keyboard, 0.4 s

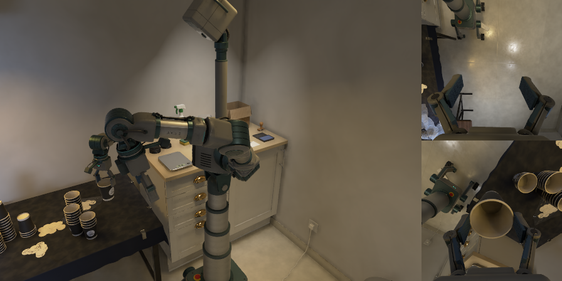R -518 786 1204, 0 100 0, -95 0 31, 74. L -177 472 681, 21 97 13, 51 0 -86, 96. Base. Camera 959, 0 42 91, 100 0 0

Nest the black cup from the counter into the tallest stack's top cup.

R> d1 s1 x1 L> d1 s1 B 58 42 11.0
